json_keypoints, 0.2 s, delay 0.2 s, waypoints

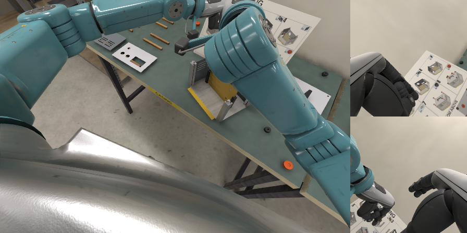R 493 53 1233, 68 7 -73, 73 9 68, 96, tips 15 -12 123, 21 105 124, 4 106 126. L 639 64 1124, 43 -35 -83, -56 61 -56, 0, tips 21 -44 81, 17 -48 124, 6 -43 74. Base. Head 23 62. Camera 99 25 1437, 44 19 -88, 39 -92 0
{"right": {"points": [411.2, 44.9, 1320.5, 450.5, 47.6, 1193.1, 534.7, 58.2, 1272.2], "thumb": [15.5, -12.4, 122.9], "index": [20.7, 105.4, 124.2], "middle": [3.9, 106.1, 125.6]}, "left": {"points": [587.0, 106.8, 1223.2, 633.4, 70.5, 1118.2, 644.7, 58.3, 1129.3], "thumb": [20.7, -44.0, 80.6], "index": [17.3, -47.5, 124.4], "middle": [5.9, -43.4, 74.3]}, "base": [0.0, 0.0, 0.000], "head": [0.401, 1.076]}

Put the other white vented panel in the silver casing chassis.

{"right": {"points": [411.8, 45.2, 1320.3, 451.1, 47.7, 1192.9, 535.3, 58.3, 1271.9], "thumb": [15.6, -11.9, 123.1], "index": [20.8, 105.5, 124.2], "middle": [3.8, 106.3, 125.6]}, "left": {"points": [587.4, 107.9, 1223.4, 633.1, 71.3, 1118.2, 644.4, 59.1, 1129.2], "thumb": [20.6, -43.9, 80.5], "index": [17.5, -47.5, 124.7], "middle": [5.8, -43.2, 74.4]}, "base": [1.0, 54.9, -0.019]}
